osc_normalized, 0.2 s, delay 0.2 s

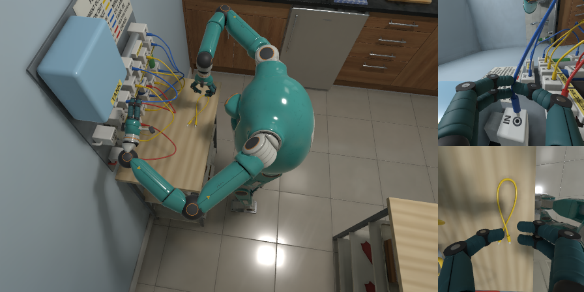R 325 -166 981, 7 -1 -100, -100 4 -7, 18, tips 0 -18 130, 12 17 130, -12 17 130. L 520 121 1253, 7 -96 26, 19 -24 -95, 0, tips 0 11 130, 12 -4 131, -12 -5 132. Base. Camera 104 743 2109, 7 -48 -88, -99 -15 0

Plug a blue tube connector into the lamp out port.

[0.055, 0.014, -0.181, -0.008, -0.010, 0.087, 0.70, 0.000, 0.000, 0.000, 0.000, 0.000, 0.000, 0.000, 0.000, 0.000, 0.000, 0.000, 0.000, 0.000, 0.000, 0.000, 1.00, 0.000, 0.000, 0.000, 0.000, 0.000, 0.000, 0.000, 0.000, 0.000, 0.000, 0.000, 0.000]
